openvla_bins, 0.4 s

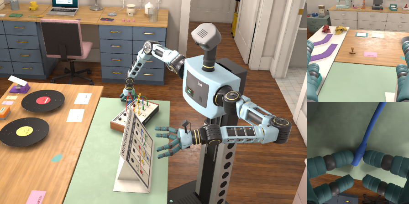R -181 -3 2534, -7 73 68, -96 13 -24, 9, tips 19 -12 109, 19 13 109, -19 13 109, -19 -13 109. L 23 162 1396, -99 13 3, -5 -55 84, 112, tips 19 66 131, 19 -66 131, -19 -66 131, -19 66 131. Base. Camera 1374, 2 -84 -54

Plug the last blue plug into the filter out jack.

128 128 128 128 128 128 21 128 126 128 128 129 128 128 123 128 128 133 128 128 128 128 128 128 128 255 128 128 128 128 128 128 128 128 128 128 128 128 128 128 128
